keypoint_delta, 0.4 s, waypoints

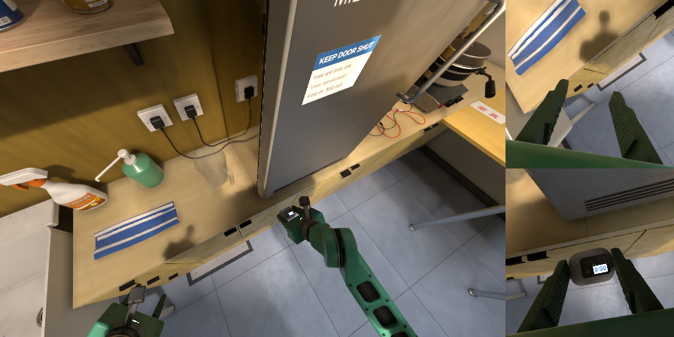R 124 617 155, -29 80 52, 87 0 49, 55. L -258 522 -72, -22 88 42, 85 38 -37, 56. Base. Camera 689, 0 88 48, 100 0 0

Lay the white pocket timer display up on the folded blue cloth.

R500500500505500503495500497 L500500500 B502610499
